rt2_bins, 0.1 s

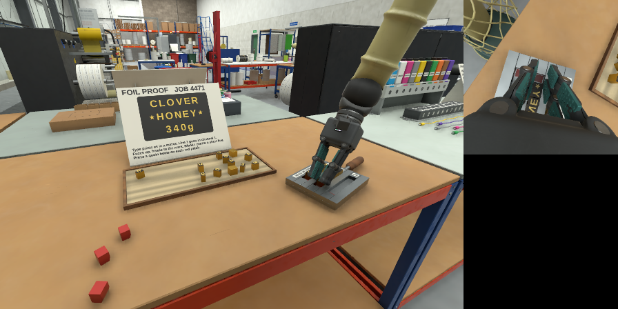R 478 -382 914, -2 54 -84, 100 4 0, 20. Base. Camera 225 105 1210, 72 -55 -43, -61 -80 0

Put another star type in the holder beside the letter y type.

0 128 128 128 128 128 128 174 128 128 128
